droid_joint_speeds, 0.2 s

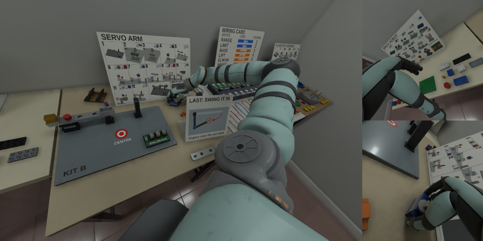R joints 62 106 -78 95 -38 42 98, 473 -463 819, 1 8 -100, 76 64 6, 29, tips 13 11 104, 13 67 105, 5 38 52. L joints 106 89 -54 118 123 -107 90, 492 252 1102, 0 0 -100, -100 0 0, 81, tips 13 10 103, 18 -89 104, 3 -90 105. Torso joints 155. Base. Head -49 41. Camera 174 -65 1262, 32 -57 -75, -73 -66 19

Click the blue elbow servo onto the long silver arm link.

[0.00, 0.00, 0.00, 0.00, 0.00, 0.00, 0.00, 0.52, 0.000, -0.040, 0.000, 0.000, 0.042, 0.000, 0.000, -0.003, 0.018, 0.00, 0.00, 0.00, 0.00, 0.00, 0.00, 0.00, 0.00, 0.000, 0.000, 0.000, 0.000, 0.000, 0.000, 0.000, 0.000, 0.000, 0.000, 0.000, 0.000, 0.00, 0.00, 0.00]
